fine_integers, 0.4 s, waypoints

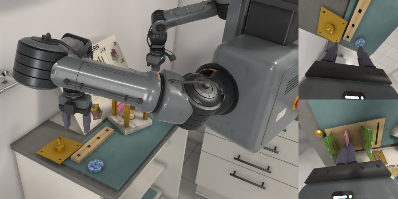R 594 -235 101, 0 0 -100, -28 96 0, 3. L 453 296 155, 0 0 -100, -86 -50 0, 60. Camera -307 769 824, 58 -62 -53, -71 -70 6
59398,-23461,10073,4467,-31062,-12,339,45337,29589,15507,27219,-15632,32,6038

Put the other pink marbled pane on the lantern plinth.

59384,-23304,12269,4465,-31061,-11,0,45338,29588,15509,27219,-15632,32,6038
